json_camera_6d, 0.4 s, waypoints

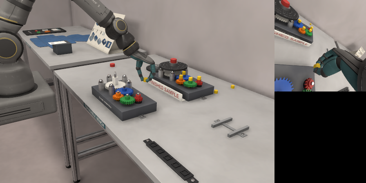R 32 -51 951, 0 92 40, 100 4 -8, 9, tips 13 27 104, 17 51 105, 3 47 105. Base. Camera 457, 0 -92 -40
{"arm": {"position": [0.032, -0.051, 0.951], "rotation": [0.089, -0.394, 0.915, 0.996, 0.036, -0.081], "gripper": 0.009, "thumb": [0.013, 0.027, 0.104], "index": [0.017, 0.051, 0.105], "middle": [0.003, 0.047, 0.105]}, "base": [0.000, 0.000, 0.000]}

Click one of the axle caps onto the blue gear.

{"arm": {"position": [-0.044, -0.050, 0.988], "rotation": [0.119, -0.393, 0.912, 0.993, 0.052, -0.107], "gripper": 0.000, "thumb": [0.014, 0.040, 0.100], "index": [0.017, 0.042, 0.102], "middle": [0.004, 0.042, 0.103]}, "base": [0.000, 0.000, 0.000]}
